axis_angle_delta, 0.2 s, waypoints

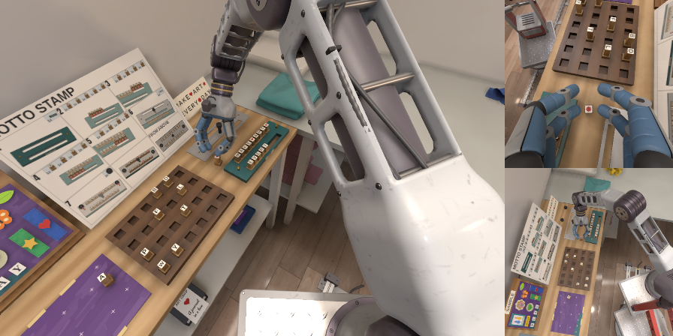R 740 323 69, -55 16 -82, 28 96 0, 26, tips 18 -21 146, 18 21 147, -18 21 147, -18 -21 147. Base. Head 2 52. Camera 278 193 578, 61 2 -79, 4 -100 0

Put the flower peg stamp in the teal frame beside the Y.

position: 0.1 -0.1 -1.0; rotation: 0.67 0.15 -0.73 0.1; gripper: 2.6; thumb: 0.0 0.1 0.0; index: 0.0 -0.1 0.0; middle: 0.0 0.0 0.0; ring: 0.0 0.0 0.0
base: 0.0 0.0 0.0
head: 0.1 0.0
